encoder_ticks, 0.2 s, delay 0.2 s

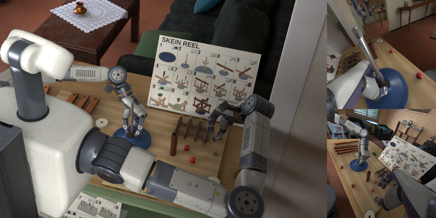R joints 22 77 -8 101 111 -79 -17, 456 -380 931, -21 27 -94, 79 62 0, 30, tips 14 24 125, 24 69 126, 7 69 125, -10 40 66, -22 39 59. L joints 72 16 -87 73 113 -63 -35, 494 -64 774, -37 -1 -93, -4 100 0, 10, tips 16 -29 124, 16 -63 126, 6 -45 62, -10 -43 56, -22 -42 51. Torso joints 591. Base. Camera -631 -614 1928, 72 28 -64, 40 -92 6
2295,2919,1962,3193,3310,1154,1850,30,14,24,125,24,69,126,7,69,125,-10,40,66,-22,39,59,2871,2231,1061,2876,3335,1327,1650,10,16,-29,124,16,-63,126,6,-45,62,-10,-43,56,-22,-42,51,591,0,0,2048

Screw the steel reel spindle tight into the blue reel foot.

2293,2919,1962,3193,3311,1154,1849,30,15,25,125,24,70,125,7,69,125,-10,40,66,-21,39,60,2878,2293,1034,2988,3252,1459,1861,22,16,-20,124,15,-74,125,6,-46,65,-10,-41,58,-22,-40,55,591,0,0,2048
